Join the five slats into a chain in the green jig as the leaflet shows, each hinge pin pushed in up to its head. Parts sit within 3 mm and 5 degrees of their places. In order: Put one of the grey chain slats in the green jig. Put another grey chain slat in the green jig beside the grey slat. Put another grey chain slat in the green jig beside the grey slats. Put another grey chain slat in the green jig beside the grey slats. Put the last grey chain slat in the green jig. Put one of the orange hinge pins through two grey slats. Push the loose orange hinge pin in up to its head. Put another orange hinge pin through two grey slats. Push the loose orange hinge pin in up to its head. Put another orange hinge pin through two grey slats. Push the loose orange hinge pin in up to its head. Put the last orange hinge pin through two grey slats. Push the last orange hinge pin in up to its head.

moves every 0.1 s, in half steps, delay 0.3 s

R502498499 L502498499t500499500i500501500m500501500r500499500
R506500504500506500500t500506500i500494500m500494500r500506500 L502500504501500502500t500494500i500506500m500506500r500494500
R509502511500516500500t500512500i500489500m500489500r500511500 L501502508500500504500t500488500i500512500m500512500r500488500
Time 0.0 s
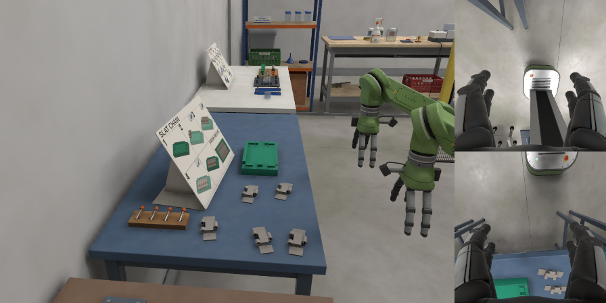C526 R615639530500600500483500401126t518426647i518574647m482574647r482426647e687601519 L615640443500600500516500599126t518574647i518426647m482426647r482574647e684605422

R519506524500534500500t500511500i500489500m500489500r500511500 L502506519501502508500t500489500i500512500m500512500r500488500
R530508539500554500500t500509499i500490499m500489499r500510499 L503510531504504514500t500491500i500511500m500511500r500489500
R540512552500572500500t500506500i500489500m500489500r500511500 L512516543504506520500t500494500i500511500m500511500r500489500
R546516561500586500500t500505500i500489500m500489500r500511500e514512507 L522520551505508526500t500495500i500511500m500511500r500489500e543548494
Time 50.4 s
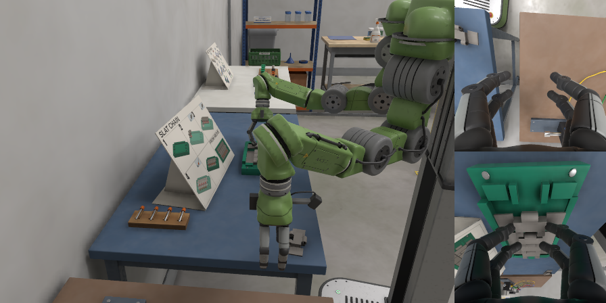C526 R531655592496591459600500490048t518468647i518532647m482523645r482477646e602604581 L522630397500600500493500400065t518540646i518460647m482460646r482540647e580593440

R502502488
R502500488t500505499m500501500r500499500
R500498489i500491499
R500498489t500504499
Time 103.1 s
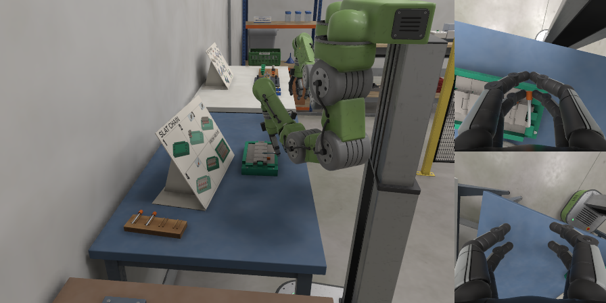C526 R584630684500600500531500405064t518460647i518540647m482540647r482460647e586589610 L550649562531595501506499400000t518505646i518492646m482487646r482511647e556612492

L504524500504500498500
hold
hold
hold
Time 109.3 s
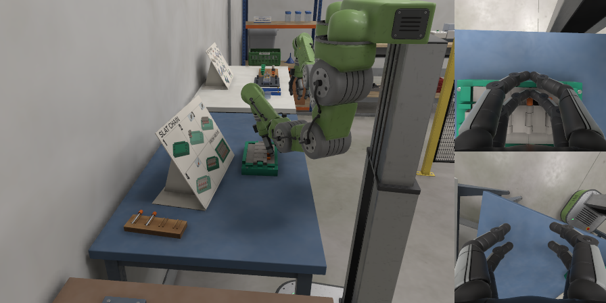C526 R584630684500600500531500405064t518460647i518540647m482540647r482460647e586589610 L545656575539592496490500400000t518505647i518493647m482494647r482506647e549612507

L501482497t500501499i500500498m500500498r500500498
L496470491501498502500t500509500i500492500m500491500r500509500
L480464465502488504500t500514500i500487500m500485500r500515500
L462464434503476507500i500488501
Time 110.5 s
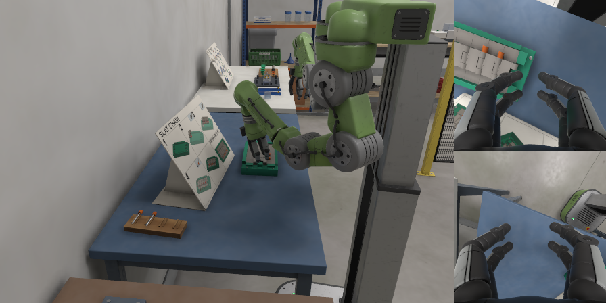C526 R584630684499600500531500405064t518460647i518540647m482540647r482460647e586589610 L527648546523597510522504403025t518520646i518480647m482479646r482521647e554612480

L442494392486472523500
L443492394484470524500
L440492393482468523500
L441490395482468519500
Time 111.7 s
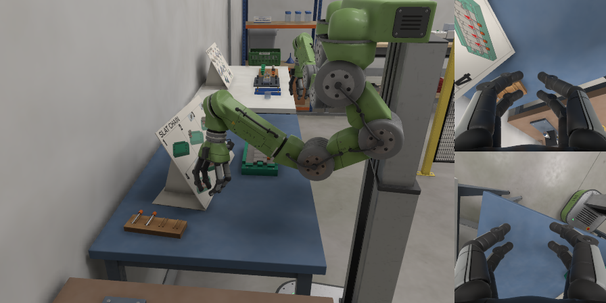C526 R584630684499600500531500405064t518460647i518540647m482540647r482460647e587589610 L482642478488598484582500442023t518519646i518481647m482480646r482520646e559611465

L386516515553474481500
L393522534553476486500
L412532543541476493500
L435542541526478500500
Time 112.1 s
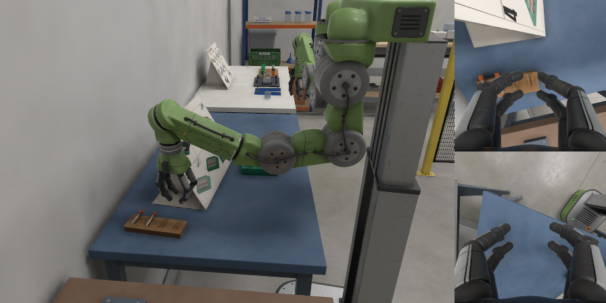C526 R584630684500600500531500405064t518460647i518540647m482540647r482460647e587589610 L461644473505600506592498461023t518519646i518481647m482480646r482520646e531605464

L466542528514486503500
L490534511
L500520500
L501508497
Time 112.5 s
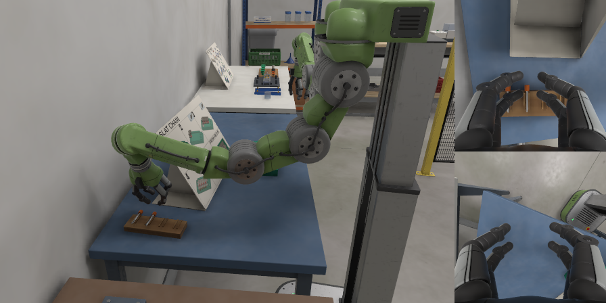C526 R583630684500600500531500405064t518460647i518540647m482540647r482460647e587589610 L440652483510592537598498478023t518519646i518481647m482480646r482520646e510610460

hold
L501500497
hold
hold
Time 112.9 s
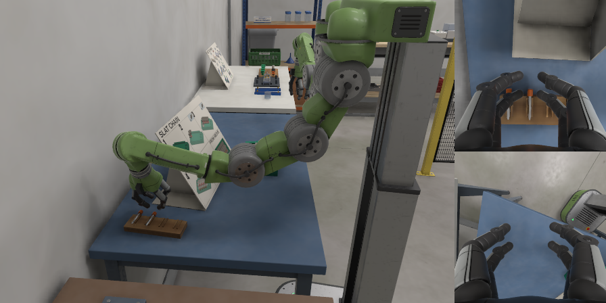C526 R584630684499600500531500405064t518460647i518540647m482540647r482460647e587589610 L440656484508592538598500479023t518519646i518481647m482480646r482520646e510613460

L503512497e496514502
L503524497
L504528498
L502522499
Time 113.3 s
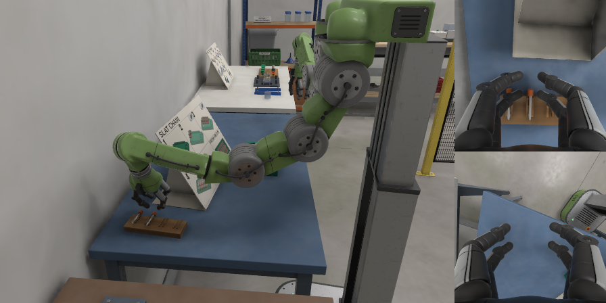C526 R584630684500600500531500405064t518460647i518540647m482540647r482460647e587589610 L440656484508592538598500479023t518519646i518481647m482480646r482520646e511613460

L503516497
hold
L501500497500500500500
hold
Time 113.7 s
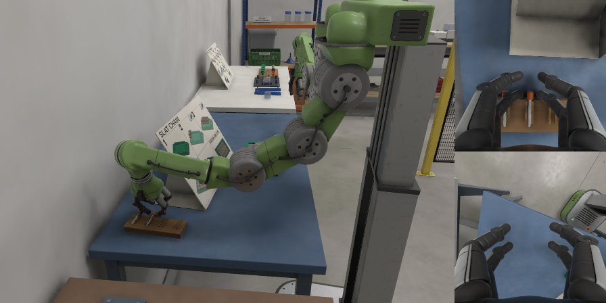C526 R584630684500600500531500405064t518460647i518540647m482540647r482460647e587590610 L440662484508592538598500479023t518519646i518481647m482480646r482520646e511616460

L502498499
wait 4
Lt500499500i500502500m500502500r500498500
L501500497t500496499i500508498m500507498r500493498
Lt500499500i500502500m500501500r500499500
Lt500496499i500506498m500505498r500494498
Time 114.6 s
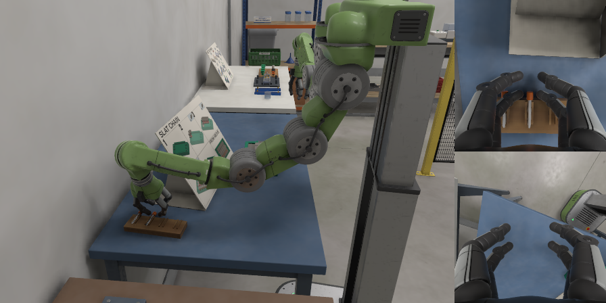C526 R584630684500600500531500405064t518460647i518540647m482540647r482460647e587590610 L440663484508592538598500479023t518519646i518481647m482480646r482520646e511617460

Lt500501501i500497501m500498501r500502501
hold
hold
hold
hold
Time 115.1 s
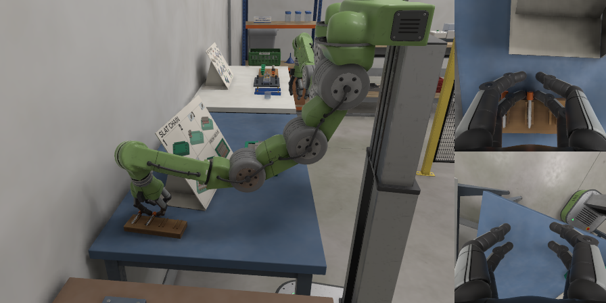C526 R584630684500600500531500405064t518460647i518540647m482540647r482460647e587590610 L440663484508592538598500479014t518516646i518486646m482485645r482515645e511616460

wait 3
Lt500495500i500505500m500504500r500495500
hold
Lt500494500i500506500m500504500r500495500
Lt500495500i500506500m500505500r500495500
Lt500495500i500506500r500495500
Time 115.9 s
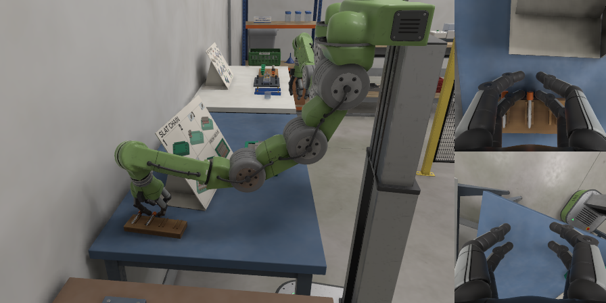C526 R584630684500600500531500405064t518460647i518540647m482540647r482460647e587590610 L440663484508592538598500479015t518515647i518484647m482484646r482516647e511616460

Lt500495500i500506500m500499500r500499500
Li500503499m500502499r500498499
Lt500497498i500505497m500507497r500493497
Lt500497498i500506497m500509497r500491497
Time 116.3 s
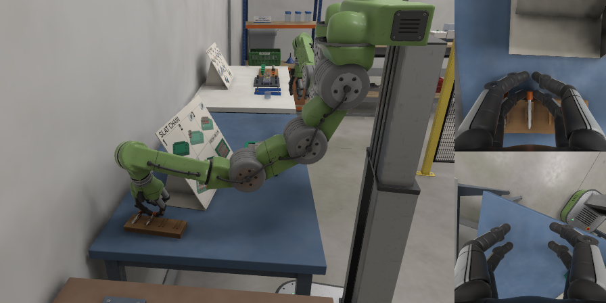C526 R584630684500600500531500405064t518460647i518540647m482540647r482460647e587590610 L440663484508592538598500479001t518509647i518491647m482487647r482512647e511616460

hold
Lt500499499i500503499m500506498r500494498
hold
hold
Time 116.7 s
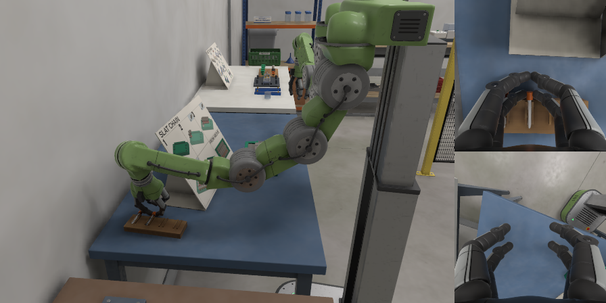C526 R584630684500600500531500405064t518460647i518540647m482540647r482460647e587590610 L440663484508592538598500479000t518507646i518494646m482487646r482511647e511616460

L501494497
L501490497
L501486497
L504482498
L504480498
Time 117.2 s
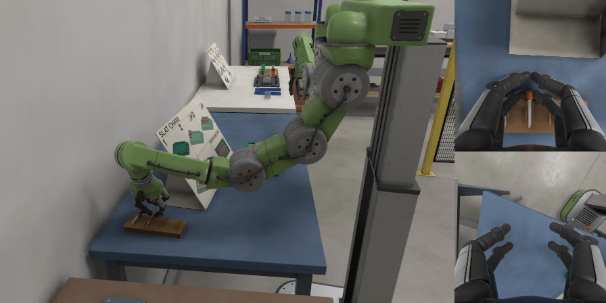C526 R584630684500600500531500405064t518460647i518540647m482540647r482460647e587590610 L440662484508592538598500479000t518507646i518494646m482487647r482511647e511616460

L501480497
L501482497
L501488497
hold
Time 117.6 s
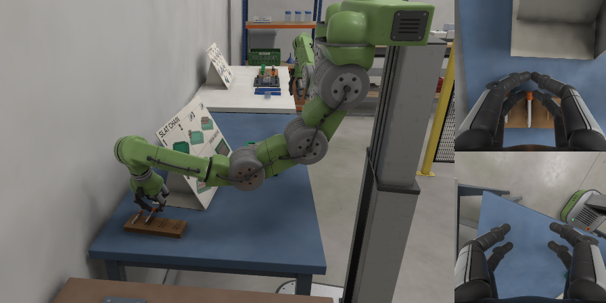C526 R584630684500600500531500405064t518460647i518540647m482540647r482460647e587590610 L440658484508592538598500479000t518507646i518494646m482487647r482511647e511616460

L501496497
hold
hold
hold
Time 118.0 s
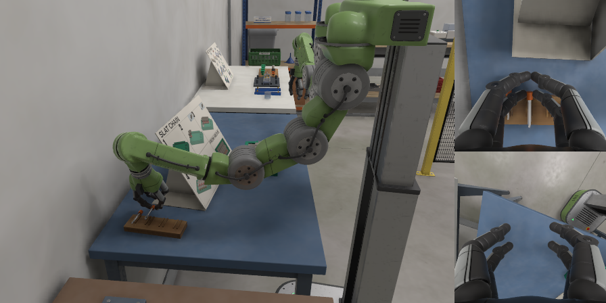C526 R584630684500600500531500405064t518460647i518540647m482540647r482460647e587590610 L440656484508592538598500479000t518507646i518494646m482487647r482511647e510614460

L503484497
L508468494
L535458480494504501500
L564456466487510499500
L577466462479512502500
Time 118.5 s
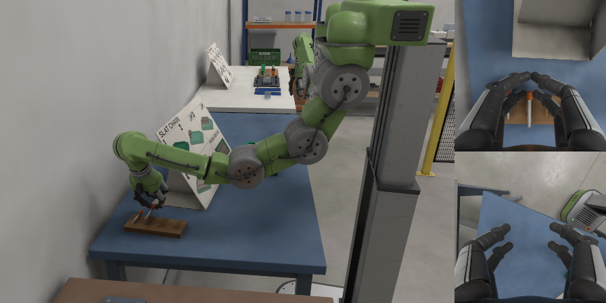C526 R584630684500600500531500405064t518460647i518540647m482540647r482460647e587590610 L440655483508592538598500479000t518507646i518494646m482487647r482511647e510614460

L582478464472514506500
L590484472464516507500
L599488483455520511500
L609494496451522517500
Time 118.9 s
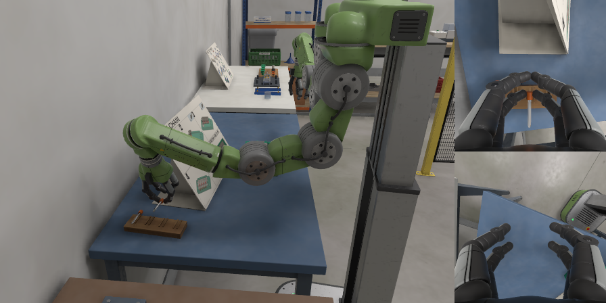C526 R584630684500600500531500405064t518460647i518540647m482540647r482460647e587590610 L451647478508595529597500475000t518507646i518494646m482487647r482511647e520610460

L613498518456526519500
L612500541466528517500
L602504563482528510500e591508489
L590508576496528502500e563502484
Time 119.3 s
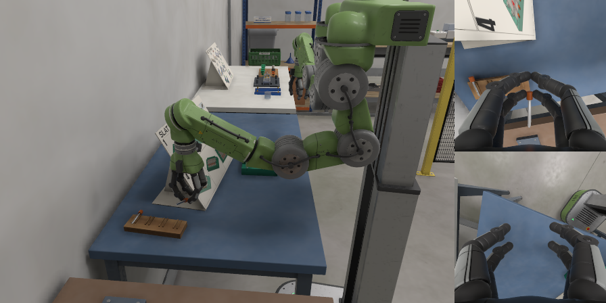C526 R584630684500600500531500405064t518460647i518540647m482540647r482460647e587590610 L469644473501600503593500464000t518507646i518494646m482487647r482511647e544610464

L581510587507526495500e537500484
L574512594513524490500e519502489
L568510597518524486500e505500498
L567508599521526482500
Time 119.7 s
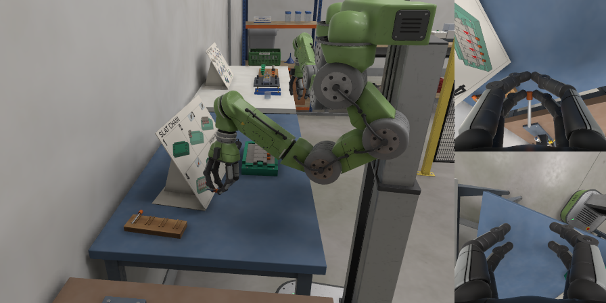C526 R584630684499600500531500405064t518460647i518540647m482540647r482460647e586590610 L491644483487598484584502445000t518507646i518494646m482487647r482511647e565613462

L565506600521528482500
L565506600520528480500e483504521
L564506601517528479500e477498527
L563504604516530478500e473500538
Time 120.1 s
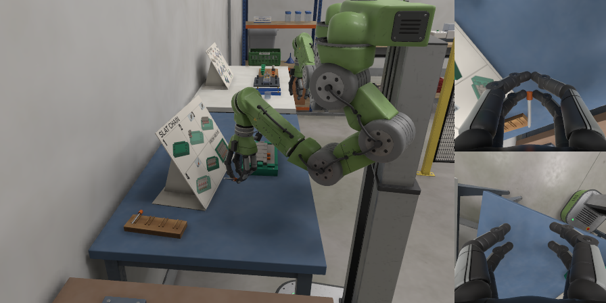C526 R584630684500600500531500405064t518460647i518540647m482540647r482460647e586590610 L507646504491600495573503431000t518507646i518494646m482487647r482511647e567613462

L564502603515534478500e471496548
L564500603511536480500e471494554
L566500602509536481500e472490565
Re501502502 L566500602507536482500e477484571
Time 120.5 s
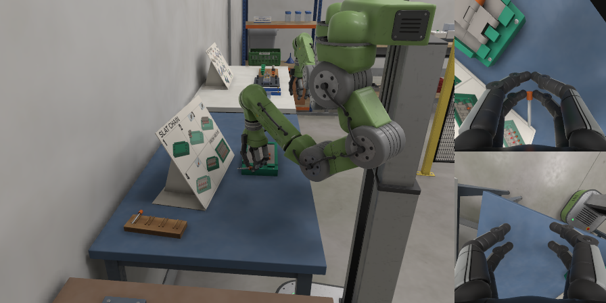C526 R584630684500600500531500405064t518460647i518540647m482540647r482460647e586590610 L523648530508599509555503416000t518507646i518494646m482487647r482511647e562613468

L568498601506538484500e479484581
L568498601504538485500e485486590
L570500600503538488500e490480596
L569504599502538490500
